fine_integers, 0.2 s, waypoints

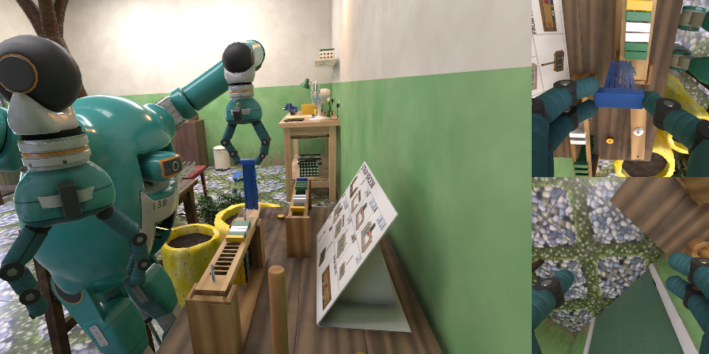R 310 -462 294, 0 0 -100, 68 74 0, 84, tips 0 -51 145, 12 50 147, -12 50 147. L 380 9 337, 1 1 -100, -100 -5 -2, 37, tips 0 27 145, 12 -26 147, -12 -28 147. Base. Camera 589 -726 504, -21 94 -28, 98 20 -6
31013,-46224,29359,-11377,-29248,34,8356,0,-5085,14493,1151,4996,14651,-1152,4966,14664,38012,857,33695,-22634,21565,-91,3737,0,2734,14512,1151,-2649,14681,-1152,-2777,14657,0,0,0

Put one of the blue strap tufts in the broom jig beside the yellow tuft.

31031,-46216,29352,-11365,-29247,17,8407,0,-5106,14491,1151,5033,14642,-1152,5066,14643,36908,-4446,33695,-22649,21576,-150,2288,0,1723,14220,1151,-1869,14481,-1152,-1837,14458,4,-3,0
